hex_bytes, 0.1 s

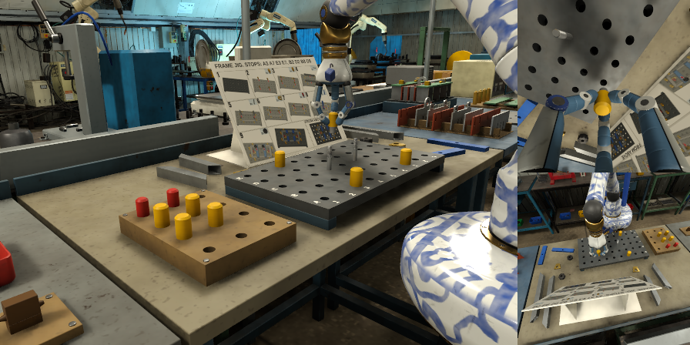R 184 177 1028, 0 100 -1, -70 1 72, 17, tips 0 -18 146, 14 8 146, -13 8 146. Base. Camera 298, -1 29 96, 100 2 0

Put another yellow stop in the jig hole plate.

7F7801867800800800FC1800800800800800800800800800800800800
